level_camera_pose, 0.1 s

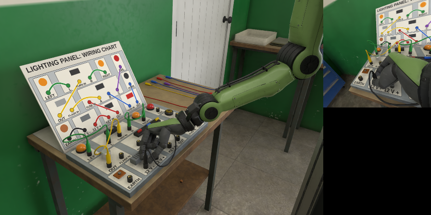R -37 459 563, -39 69 -61, -83 2 55, 3, tips 16 35 124, 17 61 126, 7 45 63, -10 44 56. Camera 1332, 0 47 88, 100 -1 0
R491615391461569439417502555003t500500500i500500500m500500500r500500500

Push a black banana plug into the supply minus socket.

R491615391461569439417502555010t500493499i500506499m500500502r500499502
